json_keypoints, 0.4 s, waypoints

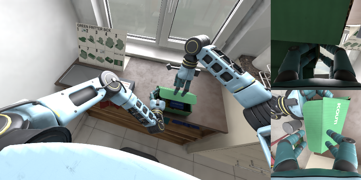R 490 -101 946, -25 -3 -97, 97 2 -25, 55, tips 18 -36 131, 19 35 131, -19 35 131, -19 -35 131. L 507 -8 849, 99 9 -12, -11 99 -11, 0, tips 18 13 129, 19 -2 126, -19 -6 127, -19 8 128. Base. Head 17 56. Camera 122 21 1407, 53 16 -83, 29 -96 0
{"right": {"points": [519.6, -96.8, 1062.0, 453.5, -101.2, 955.2, 525.8, -100.1, 936.6], "thumb": [18.2, -35.7, 131.2], "index": [18.6, 35.1, 131.0], "middle": [-18.6, 35.1, 131.4], "ring": [-18.6, -35.1, 131.1]}, "left": {"points": [388.3, -19.6, 863.1, 505.8, 1.5, 847.5, 508.0, -18.3, 849.6], "thumb": [18.3, 12.7, 129.3], "index": [18.6, -2.4, 125.8], "middle": [-18.6, -6.0, 126.7], "ring": [-18.6, 7.9, 127.7]}, "base": [0.0, 0.0, 0.000], "head": [0.299, 0.979]}

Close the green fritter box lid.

{"right": {"points": [512.0, -88.7, 1025.2, 446.6, -88.5, 918.8, 513.8, -88.6, 900.3], "thumb": [18.2, -32.9, 130.9], "index": [18.6, 33.3, 130.8], "middle": [-18.6, 33.6, 131.1], "ring": [-18.6, -33.6, 130.8]}, "left": {"points": [388.5, -19.9, 862.7, 506.0, 1.2, 847.2, 508.1, -18.6, 849.3], "thumb": [18.5, 9.1, 128.1], "index": [18.6, 1.5, 123.5], "middle": [-18.6, 6.2, 119.9], "ring": [-18.6, -7.8, 118.5]}, "base": [0.0, 0.2, 0.000]}
